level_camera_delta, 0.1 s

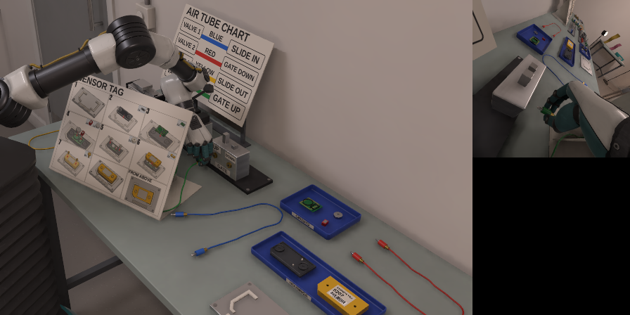R -69 935 1428, 1 100 1, 59 0 -80, 7, tips 15 34 124, 24 57 125, 6 56 125, -10 42 56, -22 42 51. Base. Camera 1858, 2 54 84, 100 -4 0

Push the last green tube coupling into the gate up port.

R512500514500500500493t502518493i498491496m499493496r500500500l501499501 B500500500
